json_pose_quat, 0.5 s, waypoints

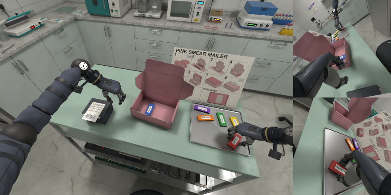R 394 -435 891, 0 0 -100, 75 66 0, 28, tips 15 25 124, 24 68 125, 6 68 125, -10 40 63, -21 40 57. L 552 157 999, -1 -5 -100, 7 100 -5, 30, tips 15 -24 124, 24 -69 125, 6 -69 125, -10 -40 66, -21 -39 59. Base. Head 0 49. Camera 128 0 1515, 66 0 -75, 0 -100 0
{"right": {"position": [0.394, -0.435, 0.891], "rotation": [0.001, 0.411, 0.912, -0.002], "gripper": 0.028, "thumb": [0.015, 0.025, 0.124], "index": [0.024, 0.068, 0.125], "middle": [0.006, 0.068, 0.125], "ring": [-0.010, 0.040, 0.063], "little": [-0.021, 0.040, 0.057]}, "left": {"position": [0.552, 0.157, 0.999], "rotation": [0.002, -0.036, -0.999, 0.025], "gripper": 0.030, "thumb": [0.015, -0.024, 0.124], "index": [0.024, -0.069, 0.125], "middle": [0.006, -0.069, 0.125], "ring": [-0.010, -0.040, 0.066], "little": [-0.021, -0.039, 0.059]}, "base": [0.000, 0.000, 0.000], "head": [0.002, 0.854]}

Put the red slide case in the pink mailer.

{"right": {"position": [0.394, -0.433, 0.907], "rotation": [0.001, 0.407, 0.913, -0.002], "gripper": 0.014, "thumb": [0.017, 0.044, 0.119], "index": [0.023, 0.058, 0.123], "middle": [0.006, 0.059, 0.122], "ring": [-0.010, 0.041, 0.058], "little": [-0.021, 0.041, 0.053]}, "left": {"thumb": [0.015, -0.024, 0.125]}, "head": [0.003, 0.852]}
